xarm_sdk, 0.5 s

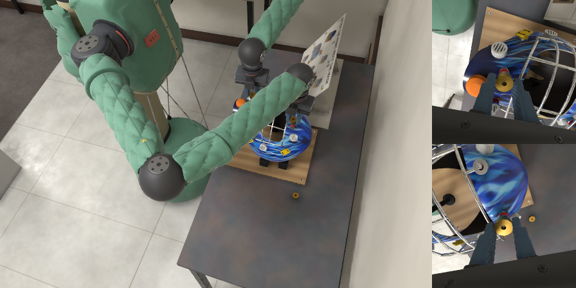R 719 -94 1013, 0 0 -100, 100 -3 0, 24. L 547 -43 1013, 0 0 -100, 99 16 0, 24. Base. Camera 881 -822 2044, -30 44 -85, 90 43 -10
right.set_servo_cartesian([719.0, -94.2, 1012.7, 179.7, 0.2, 88.2])
right.set_gripper_position(185)
left.set_servo_cartesian([546.7, -42.5, 1013.1, -179.9, 0.0, 99.3])
left.set_gripper_position(185)
base.move(0.0, 0.0, 0.0)

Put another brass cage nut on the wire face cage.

right.set_servo_cartesian([718.4, -93.2, 1011.0, 179.8, 0.1, 88.2])
right.set_gripper_position(263)
left.set_servo_cartesian([547.1, -41.3, 1010.5, -179.8, -0.1, 99.3])
left.set_gripper_position(301)
base.move(0.0, 0.1, 0.0)
